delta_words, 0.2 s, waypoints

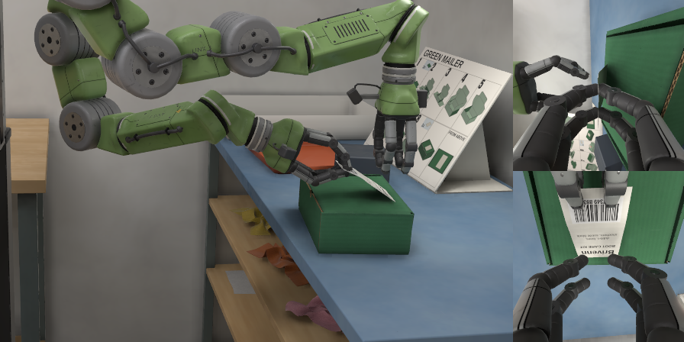R 268 393 1502, 2 100 0, -10 0 100, 25, tips 18 -21 147, 18 20 147, -18 20 146, -18 -20 147. L 175 401 1490, 94 34 10, -34 94 -4, 0, tips 19 5 145, 18 -5 145, -18 -4 145, -18 5 145. Base. Camera 531, 1 27 96, 100 -5 0

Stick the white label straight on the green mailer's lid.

R left 1 down 34 tipright 1 open 1t500500500i500500500m500500500r500500499 L left 5 down 15 tipnear 1 tipleft 8t500472481i500539468m500539468r500461469 B500500499
